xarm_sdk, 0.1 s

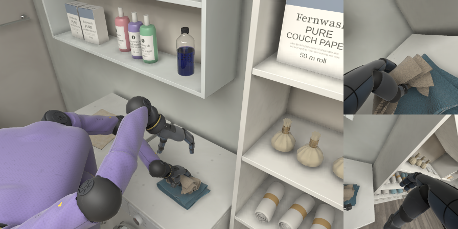R 490 73 440, 0 0 -100, 100 0 0, 83, tips 17 -11 104, 26 92 107, 7 92 107. L 512 283 48, 9 6 -99, -73 -68 -11, 11, tips 19 -33 103, 26 -59 107, 7 -59 107. Camera 478 -628 1062, 1 82 -57, 100 -4 -5
right.set_servo_cartesian([489.8, 73.0, 439.8, -180.0, 0.1, 90.0])
right.set_gripper_position(850)
right.move_thumb(16.7, -10.8, 104.2)
right.move_index(26.3, 91.8, 106.6)
right.move_middle(7.2, 91.8, 106.6)
left.set_servo_cartesian([511.9, 283.1, 47.8, -173.7, -1.2, -47.1])
left.set_gripper_position(114)
left.move_thumb(19.1, -32.5, 103.0)
left.move_index(26.3, -59.2, 106.5)
left.move_middle(7.2, -59.3, 106.5)

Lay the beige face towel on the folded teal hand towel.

right.set_servo_cartesian([489.9, 72.8, 439.9, -180.0, 0.1, 90.0])
left.set_servo_cartesian([509.7, 281.1, 47.3, -173.9, -1.1, -47.1])
left.set_gripper_position(0)
left.move_thumb(20.2, -52.6, 93.9)
left.move_index(26.3, -38.8, 98.0)
left.move_middle(7.2, -48.3, 102.5)
